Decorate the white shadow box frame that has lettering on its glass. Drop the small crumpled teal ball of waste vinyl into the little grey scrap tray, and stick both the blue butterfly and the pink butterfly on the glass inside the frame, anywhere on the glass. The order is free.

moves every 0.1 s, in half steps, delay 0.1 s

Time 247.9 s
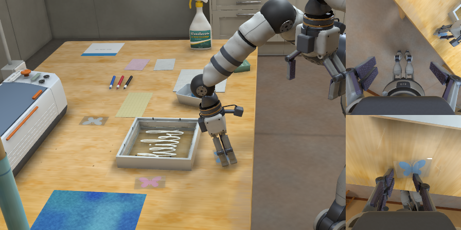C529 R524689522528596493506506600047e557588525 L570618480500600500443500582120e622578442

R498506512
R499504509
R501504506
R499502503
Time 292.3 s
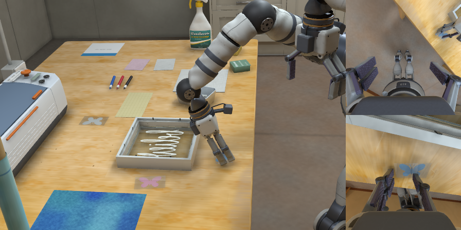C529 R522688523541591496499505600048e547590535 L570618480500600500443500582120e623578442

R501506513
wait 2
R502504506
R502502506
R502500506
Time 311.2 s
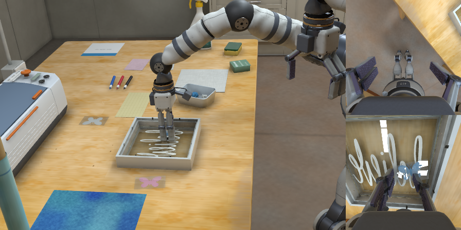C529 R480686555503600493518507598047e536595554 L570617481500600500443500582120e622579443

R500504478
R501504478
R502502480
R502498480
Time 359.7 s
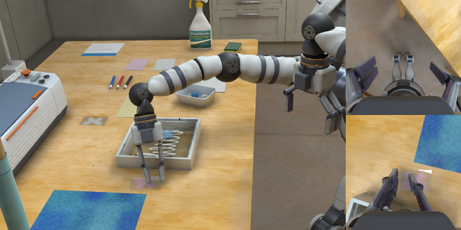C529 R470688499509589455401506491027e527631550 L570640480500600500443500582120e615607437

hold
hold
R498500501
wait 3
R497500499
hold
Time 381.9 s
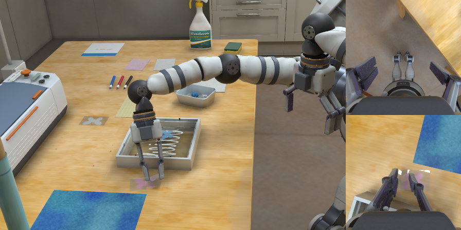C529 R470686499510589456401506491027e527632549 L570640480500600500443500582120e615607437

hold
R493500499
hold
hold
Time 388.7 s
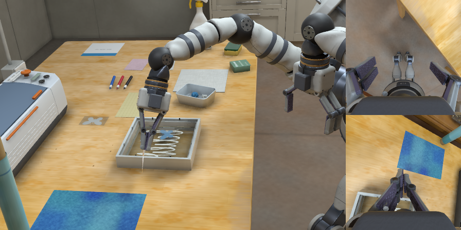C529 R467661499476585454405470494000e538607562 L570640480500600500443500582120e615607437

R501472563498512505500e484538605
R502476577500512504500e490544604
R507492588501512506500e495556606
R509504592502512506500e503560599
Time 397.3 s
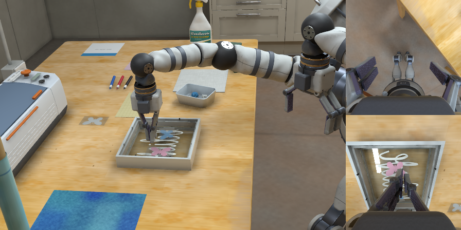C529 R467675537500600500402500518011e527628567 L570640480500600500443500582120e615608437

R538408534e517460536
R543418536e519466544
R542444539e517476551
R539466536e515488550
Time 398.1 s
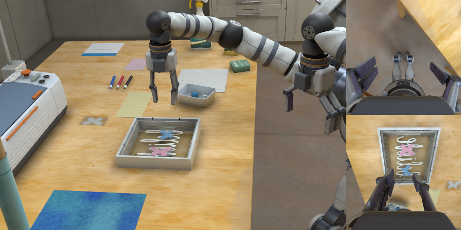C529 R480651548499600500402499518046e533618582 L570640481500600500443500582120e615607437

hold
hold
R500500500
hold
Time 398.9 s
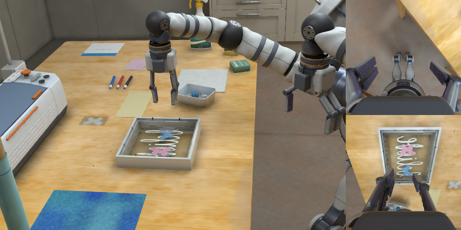C529 R479651548500600500402500518046e533618582 L570640480500600500443500582120e615607437

done
